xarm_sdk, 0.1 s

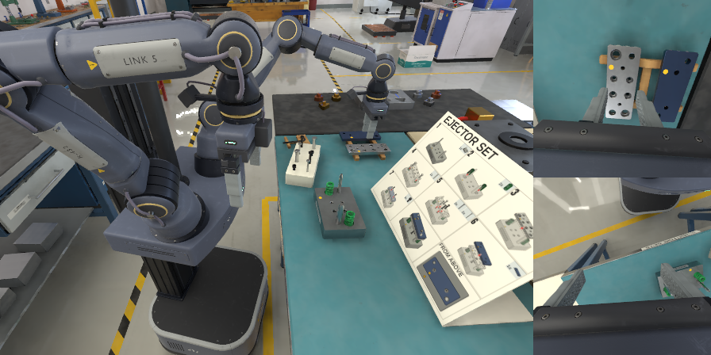R 303 -242 281, 0 0 -100, 0 100 0, 110. L 577 323 96, -1 0 -100, -24 97 0, 41. Base. Camera 433 -616 589, -19 76 -62, 97 22 -2
right.set_servo_cartesian([302.6, -241.8, 280.5, -180.0, -0.1, -180.0])
right.set_gripper_position(850)
left.set_servo_cartesian([576.6, 323.3, 95.7, -179.9, -0.5, -165.9])
left.set_gripper_position(313)
base.move(0.0, 0.0, 0.0)

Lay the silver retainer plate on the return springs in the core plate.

right.set_servo_cartesian([302.2, -242.0, 280.6, -180.0, -0.1, -180.0])
left.set_servo_cartesian([586.6, 325.3, 71.5, -179.9, 0.0, -166.9])
left.set_gripper_position(567)
